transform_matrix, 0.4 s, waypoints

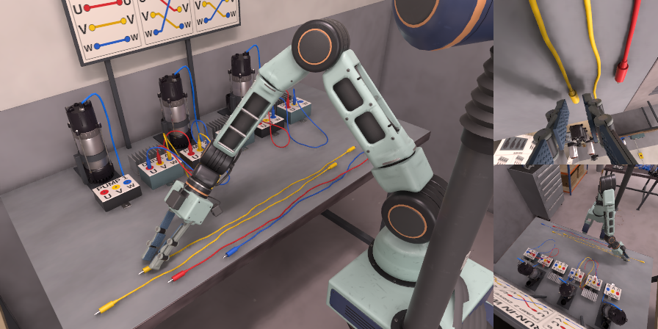R 434 392 33, -1 74 -67, -100 -2 -1, 25. Base. Camera -204 596 715, 65 -51 -56, -63 -77 -4
matrix: 0.027 -1.000 -0.009 0.434 -0.671 -0.025 0.741 0.392 -0.741 -0.014 -0.672 0.033; gripper: 0.025
base: 0.000 0.000 0.000

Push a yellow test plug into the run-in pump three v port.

matrix: 0.027 -1.000 -0.005 0.434 -0.670 -0.022 0.742 0.396 -0.742 -0.016 -0.670 0.020
